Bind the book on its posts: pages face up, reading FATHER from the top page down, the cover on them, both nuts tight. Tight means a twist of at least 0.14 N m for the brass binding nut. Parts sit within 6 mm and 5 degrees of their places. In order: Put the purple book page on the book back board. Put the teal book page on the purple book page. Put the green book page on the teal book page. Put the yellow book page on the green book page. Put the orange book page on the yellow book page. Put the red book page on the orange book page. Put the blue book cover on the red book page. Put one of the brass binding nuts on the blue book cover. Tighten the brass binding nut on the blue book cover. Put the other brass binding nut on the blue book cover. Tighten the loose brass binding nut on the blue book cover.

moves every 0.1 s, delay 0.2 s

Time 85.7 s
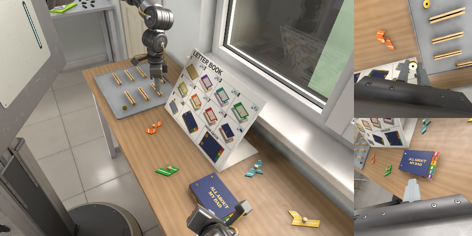C542 R521660328506572569583535457000e474583243 L479654462501600500498500600020e448563508

R501515502 L522501435500503500500e559496447
R501507500 L522502435e552500444
R500503500 L522502435500502500500e545503441
R500501500 L523503435500502500500e541497438
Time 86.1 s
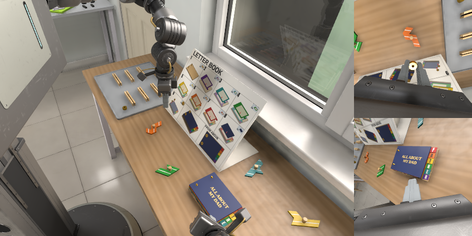C542 R523669329506572569583535457000e475588249 L489655437500600500501500600020e473563490

L523503435500503500500e535498436
L523504435e528501436
L522505436499502500500e521505437
L522506436499502499500
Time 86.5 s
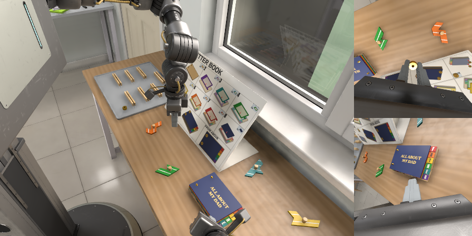C542 R523670329506572569583535457000e475588249 L498656410500600501504499600020e490562464

L522507436500503499500
L522509438
L521512442500502500500
L516514453
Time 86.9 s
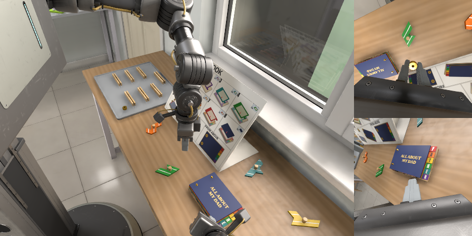C542 R523670329506572569583535457000e475588249 L507659384500600500507500600020e497565438

L512514466499501499500
L508511481
L504508491
hold
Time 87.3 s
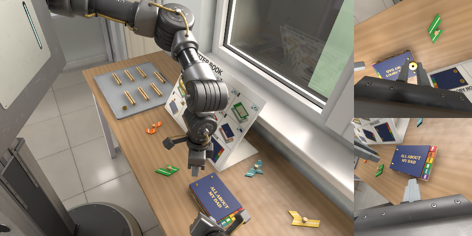C542 R523670329506572569583535457000e475588249 L515665363499600500509500600020e496570414

L500501499
L500500500
hold
hold
hold
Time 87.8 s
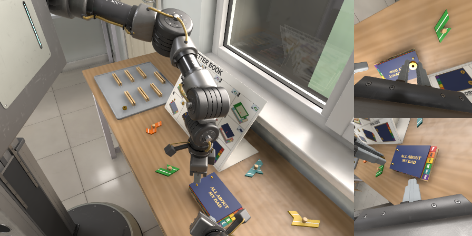C542 R523670329506572569583535457000e475588249 L515666362500600500509500600020e495570412

hold
hold
hold
L499500500
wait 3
R500504500 L500505500
R499510499 L500511500
R499514500 L500516500
R500516500 L500518500
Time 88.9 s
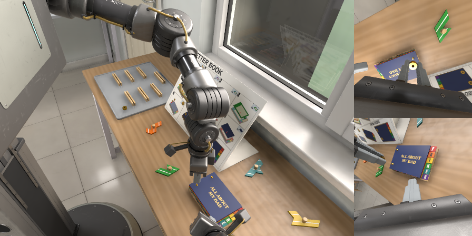C542 R523671329506572569583535457000e475589250 L515667362500600500509500600020e495571412

R500516500 L500515500
R499515500 L500511500
R500512500 L500506500
R500508500 L499504500
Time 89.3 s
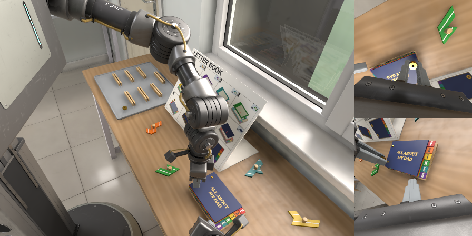C542 R523677329506572569583535457000e474592252 L515674362500600500509500600020e494575411

R500504500
hold
R500500500
hold
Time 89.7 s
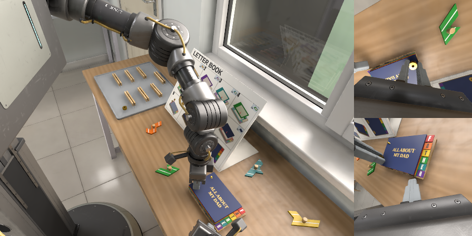C542 R523681329506572569583535457000e474594254 L515676362500600500509500600020e493577410

hold
L500500500500511500500
L500500500500531500500
L500501500500547500500
L500501500500553500500
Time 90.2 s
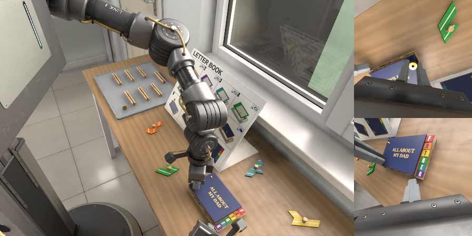C542 R523681329506572569583535457000e474594254 L515676362500600500520500598020e493576410

L500502500500554500500
L500502500500553500500
L500502500500553500500
L500502500500554499500
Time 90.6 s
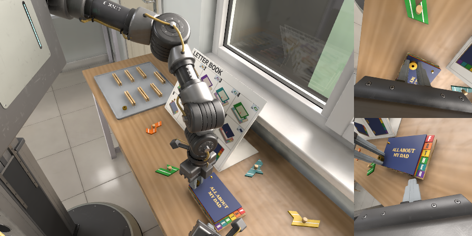C542 R523681329506572569583535457000e474594254 L515676362500600500580500560020e494572408

L500501500500554499500
L500501500500553500500
L500502500501554500500
L500502500501553499500
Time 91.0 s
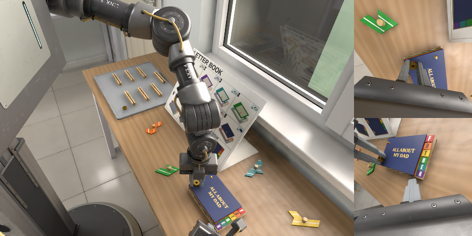C542 R523681329506572569583535457000e474594254 L515676362500600499599500489020e495567406

L500502500500554499500
L499501500500553500500
L499501500500553500500
L499502500500553500500
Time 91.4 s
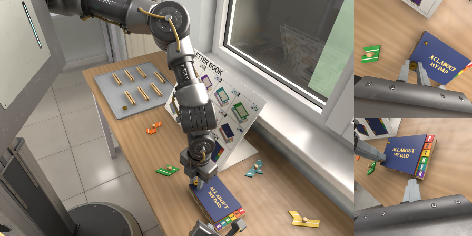C542 R523681329506572569583535457000e474594254 L515676362500600500558500419020e495561401

L499502500500553500500
L499501500500543500500
L499501500500530500500
L499501500500521500500
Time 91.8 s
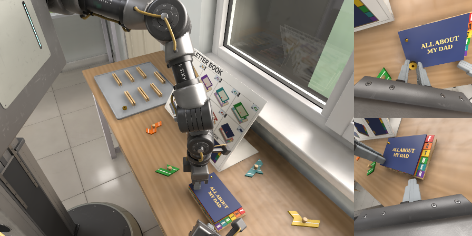C542 R523681329506572569583535457000e474594254 L515676362500600500498500400020e495558397

L499502500500518500500
L499501500500518500500
L499501500500518500500
L499501500500524500500
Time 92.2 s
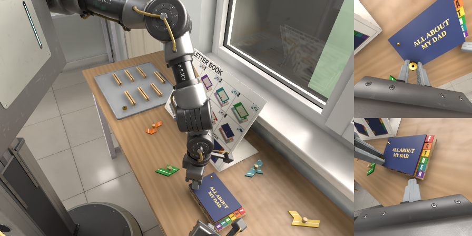C542 R523681329506572569583535457000e474594254 L515676362500600500464500407020e495557396

L499501500500536500500
L499501500500547500500
L499501500500552500500
L499502500500553500500
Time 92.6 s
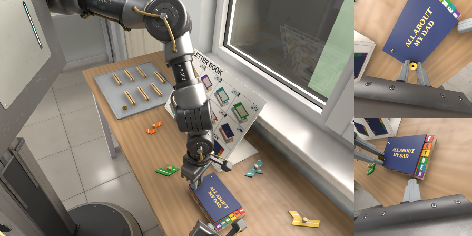C542 R523681329506572569583535457000e474594254 L515676362500600500432500427020e495557396

L499502500500554500500
L499501500500551500500
L499501500500539500500
L500501500500526500500
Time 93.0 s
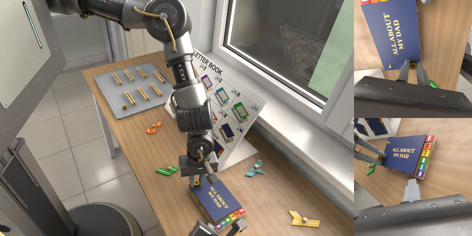C542 R523681329506572569583535457000e474594254 L515676362500600500400500492020e495557396

L500501500500519500500
L500502500500518500500
L500501501500518500500
L500501501500518500500
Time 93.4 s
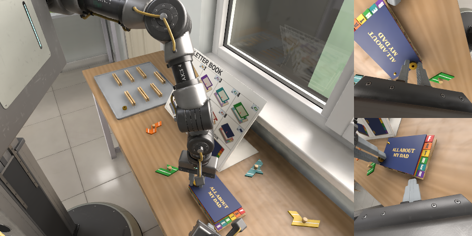C542 R523681329506572569583535457000e474594254 L515676362500600500405500533020e495557396

L499501500500528500500
L499501500500541500500
L500501500500535500500
L500501500500518500500
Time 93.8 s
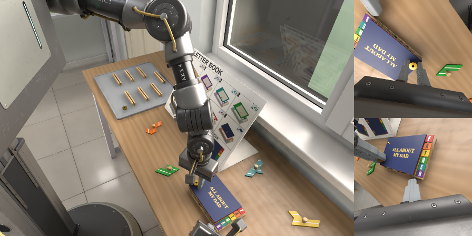C542 R523681329506572569583535457000e474594254 L515676362500600500420500560020e495557396

hold
hold
L500501500500476500514e502517518
L500501499500453500510e502534530
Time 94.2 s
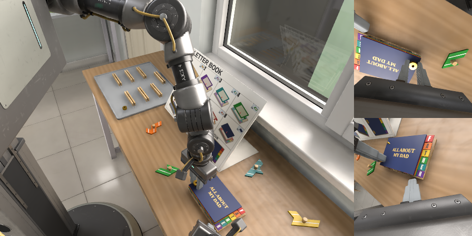C542 R523681329506572569583535457000e474594254 L515676362500600500438500578020e495557396

L500501500500441500500e499539530
L500501502500440500500
L500500502501440500500
L500499500501440500500
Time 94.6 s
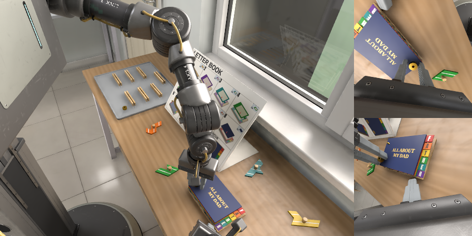C542 R523681329506572569583535457000e474594254 L515676362500600500404500529030e495567405

L500499499500441500500
L500500500500441500500
L500500501500441500500
L499500500500441500500
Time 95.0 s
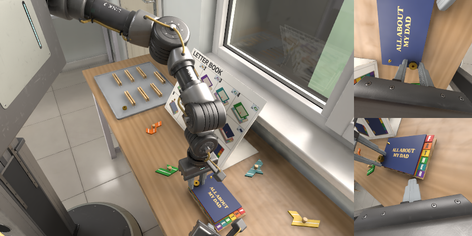C542 R523681329506572569583535457000e474593255 L515676362500600500414500448030e494574408

L500500500500441500500
L500500500500441500500
L500500500500442500500
L500499500500441500500e497509502
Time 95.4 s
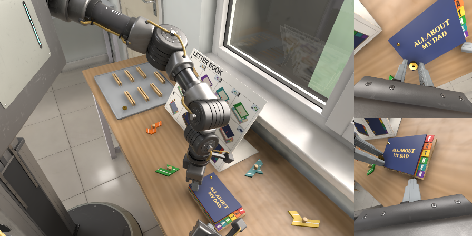C542 R523681329506572569583535457000e474593255 L515676362499600500481500402030e492580411

L500499500501441500500
L499500500501441501500
L499500499500441500500e497507501
L500500500500441500500e499502502
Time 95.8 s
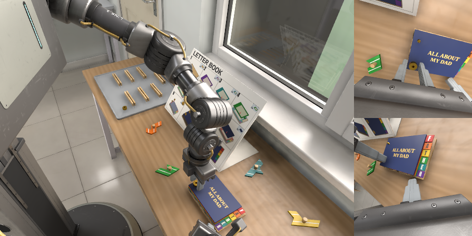C542 R523681329506572569583535457000e474594254 L515676362499600500567500426030e489586412

L500499500500441500500e500500501
L500499500500441500500e500499500
L500500500500441500500e500501500
L500500500500441500500e500500500
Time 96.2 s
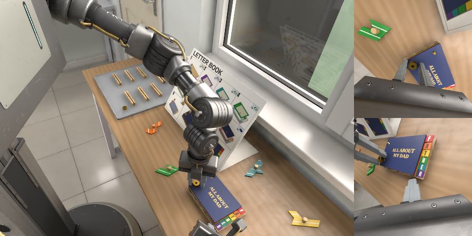C542 R523681329506572569583535457000e474594254 L515675362500600500600500499030e489586412

L500500500500441500500e500499500
L500499500500441500500e501498500
L500499500500440500500e501499500
L500499500500445501500e501498500
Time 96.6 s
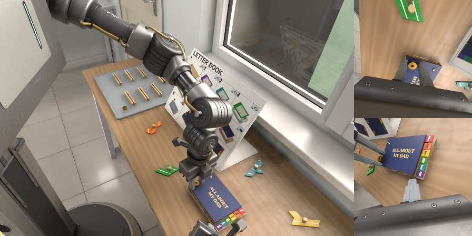C542 R523681329506572569583535457000e474593254 L515675362500600500576500565030e489586412

L500499500500464500500
L500500500500485500500
hold
hold
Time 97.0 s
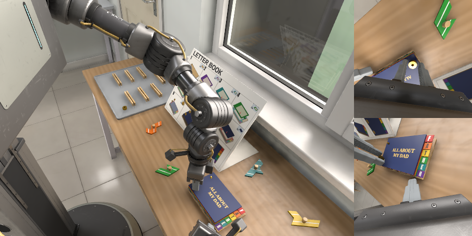C542 R523681329506572569583535457000e474594254 L515675362500600500522500597030e489586412

hold
L499500500500523500480
L499500500500546500500e505488499
L500499500500558500500
L500499501500559500500
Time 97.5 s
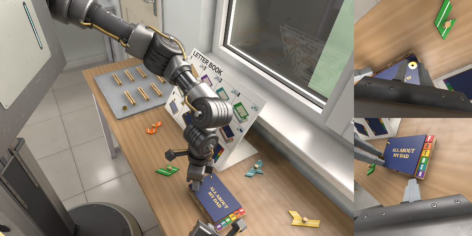C542 R523681329506572569583535457000e474594254 L515675362500600500532500595030e490586412

L500499500500559500500
L500499500500559500500
L500499500500559500500e506482494
L500499500500559500500
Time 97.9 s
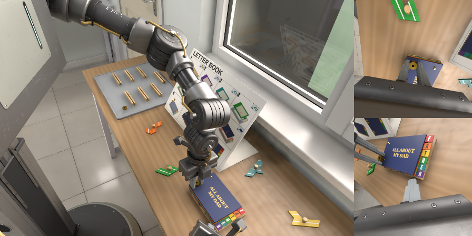C542 R523681329506572569583535457000e474594254 L515675362500600500591500542020e492580411

L500499500500559500500
L500499500500559499500
L500499500500558499500
L500499500500559500500
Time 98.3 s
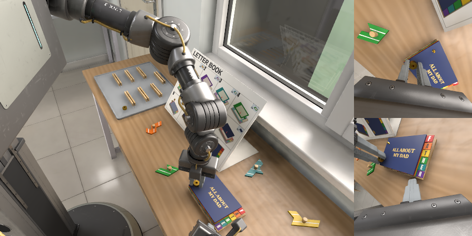C542 R523681329506572569583535457000e474594254 L515675362499600500592501461020e494574409

L500499500500559500500
L500500500500559500500e501492496
L500500501500558500500e500497501
L500500501500559500500e500500501
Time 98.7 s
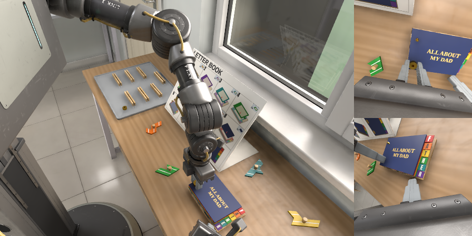C542 R523681329506572569583535457000e474594254 L515675362500600500534500406020e495568406

L500499500500559500500e500499500
L499499500500556500500e500500501
L499499500500544500500
L500500500500529500500
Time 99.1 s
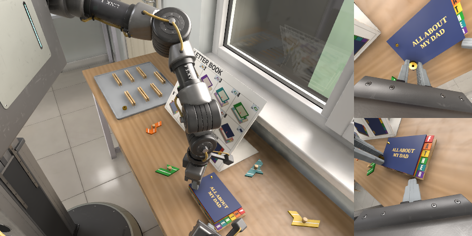C542 R523681329506572569583535457000e474594254 L515676362500600500455500411020e495568405

L500499500500522500500e500499501
L500499500500520500500
L500500500500519500500e500501501
L500499500500522500500e500501501
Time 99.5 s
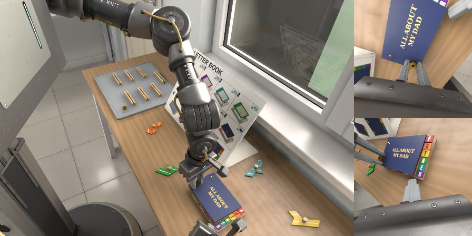C542 R523681329506572569583535457000e474594254 L515675362500600500418500443020e495567405

L500499500500535500500e500500501
L500500500500549500500e499500502
L500500500500556500500e499499502
L500499500500558500500e500499501
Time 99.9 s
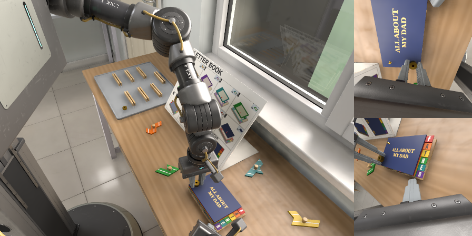C542 R523681329506572569583535457000e474594254 L515676362500600500401500484020e495567405

L500499500500559500500
L500499500500555500500
L500499500500536500500
hold
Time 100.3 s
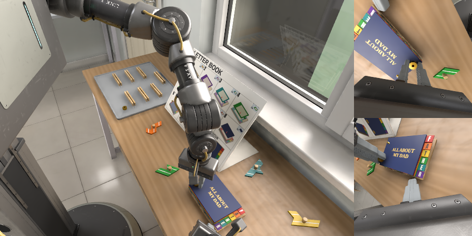C542 R523681329506572569583535457000e474594254 L515676362500600500415500553020e495567405

hold
L500499500500500500500
hold
L499499500500488500514
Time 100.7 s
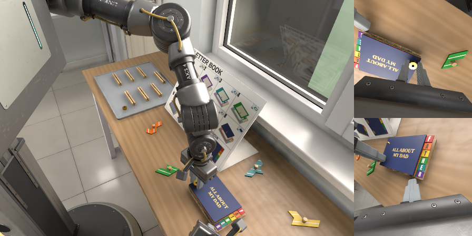C542 R523681329506572569583535457000e474594254 L515676362500600500436500577020e495564403

L499499500500467500509
L500500501500451500500
L500500501500444500500
L500499500500443500500
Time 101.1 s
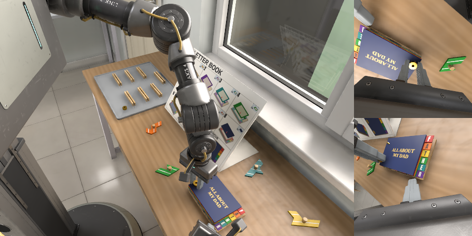C542 R523681329506572569583535457000e474594254 L515675362500600500417500555020e495567405

L500499500500444500500
L499500499500444500500
R500500500 L499501500500444500500
L500500500500444500500
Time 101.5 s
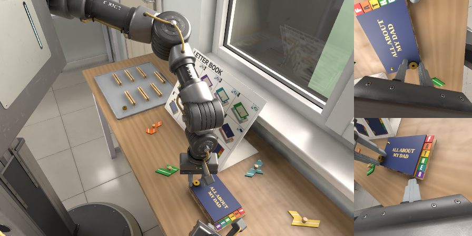C542 R523681329506572569583535457000e474594254 L515675362500600500401500489029e494572408

L500500500500444500500
L500500500500443500500
L500500500500443500500
L500499500500443500500
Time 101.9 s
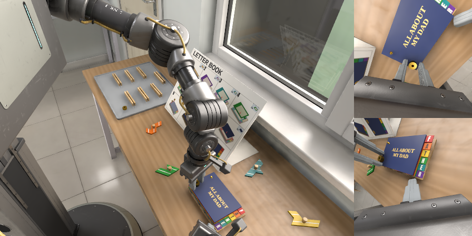C542 R523681329506572569583535457000e474594254 L515675362500600500438500422029e493578410

L500500500500443500500
L500500500500443500500
L500500500500444500500
L499500500500443500500e497505501
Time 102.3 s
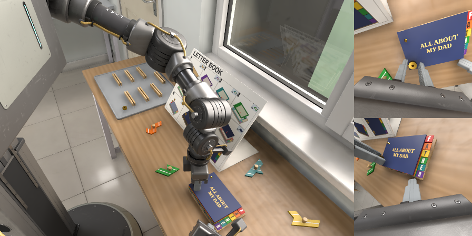C542 R523681329506572569583535457000e474594254 L515675362500600500513500401029e491583412

L499500500500444500500e500500500
L500500500500443500500
L500500500500443501500e499501500
L500500500500443501500e501497500
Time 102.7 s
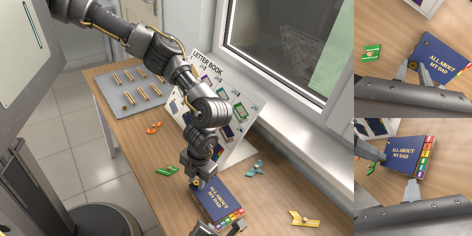C542 R523681329506572569583535457000e474594254 L515675362500600500585500447029e489586412

L500499500500444500500e501498500
L499500500500443500500e500500501
L499500500500443500500e499501501
L500500500500444500500e500500500
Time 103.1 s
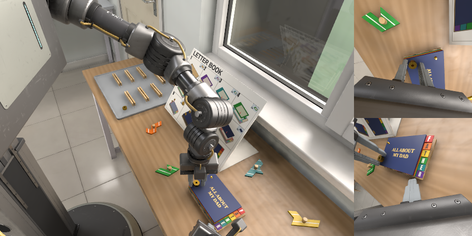C542 R523681329506572569583535457000e474594254 L515675362500600500597500524029e489586412

L500500500500444500500e500499500
L500499500500444500500e500500500
L500499500500444500500e499501501
L500500500500455500500
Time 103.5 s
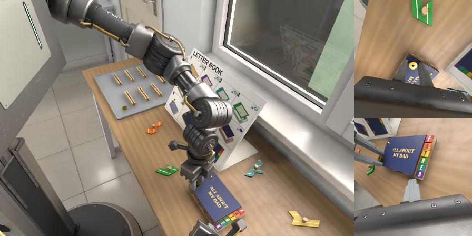C542 R523681329506572569583535457000e474594254 L515675362500600500559500581029e489586412

L500500500500476500500
hold
hold
hold
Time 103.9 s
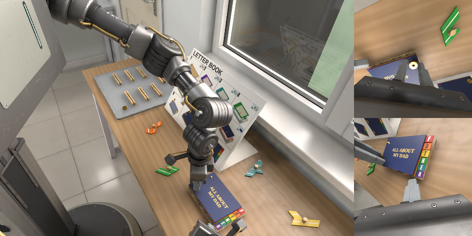C542 R523681329506572569583535457000e474594254 L515675362500600500502500600029e489587412

L500500500500522500480
L500500500500544500500
L500499500500555500500
L500499500500557500500e507485498
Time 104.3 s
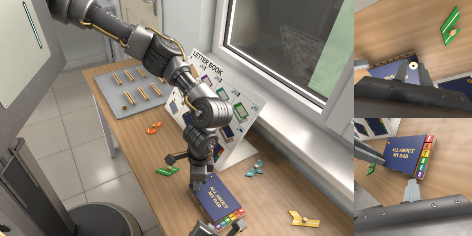C542 R523681329506572569583535457000e474594254 L515675362500600500512500599026e489587412

L500499500500557500500
L500499500500557500500
L499499500500557500500
L500499501501556500500
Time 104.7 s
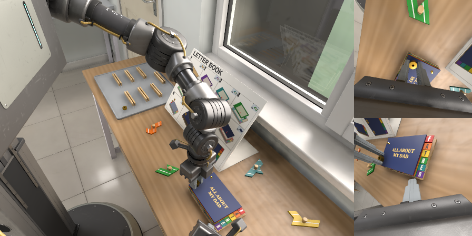C542 R523681329506572569583535457000e474594254 L515675362500600500579500562020e491581411

L500500501501556500500e505484493
L500499500500557500500
L500499500500556500500
L500500500500556500500
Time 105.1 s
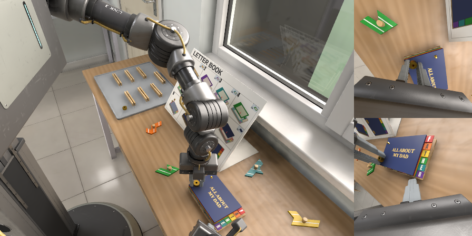C542 R523681329506572569583535457000e474594254 L515675362500600500599500487020e493576410

L500500501500556500500
L500499501501556500500
L500499500501556500500
L500500500500557500500e501494496
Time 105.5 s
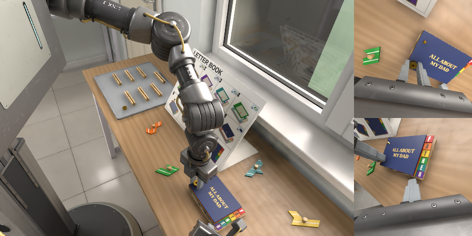C542 R523681329506572569583535457000e474594254 L515675362500600500561500420020e495571407

L500500500500556500500e500500501
L500500500500554500500e500500500
L500500500500542500500e500499500
L500499500500528500500e500501501
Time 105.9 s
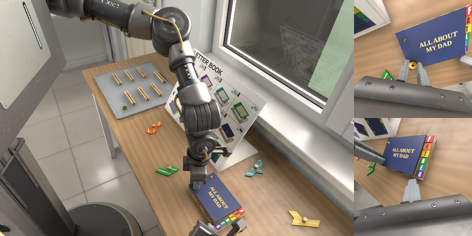C542 R523681329506572569583535457000e474594254 L515675362500600500486500401020e495568405

L500499500500521500500
L500500500500519500500
L500500500500519500500e500499500
L500499500500521500500
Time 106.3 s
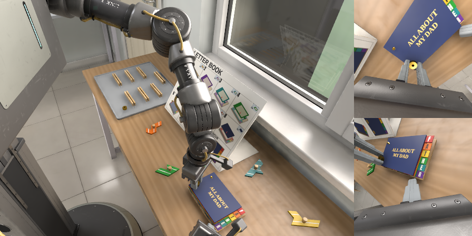C542 R523681329506572569583535457000e474594254 L515675362500600500443500418020e495567406

L500499500500533500500e500502502
L500500500500546500500e500502501
L500500500500554500500e500501500
L500500500500554500500e500499500
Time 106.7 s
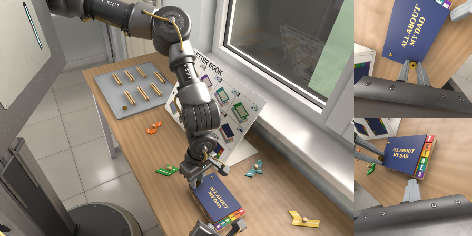C542 R523681329506572569583535457000e474594254 L515675362500600500414500449020e495567406

L500500500500542500500e500501501
L500499500500528500500e500502502
L500499500500520500500
L500500500500519500500
